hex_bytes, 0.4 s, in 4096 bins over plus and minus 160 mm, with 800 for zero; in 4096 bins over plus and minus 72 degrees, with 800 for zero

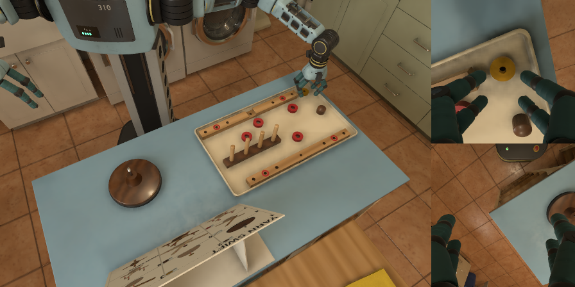R -527 582 526, 0 100 0, 100 0 -6, 112, tips 19 -66 131, 19 66 131, -19 66 131, -19 -66 131. L 360 850 810, 0 100 0, 99 0 12, 40, tips 19 28 131, 19 -28 131, -19 -28 131, -19 28 131. Base. Camera 1689, 0 83 55, 100 -1 0

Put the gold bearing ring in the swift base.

8008008008008008000008008008008008008008008008008008008007FD7F58A7800800800A42800800800800800800800800800800800800800800800
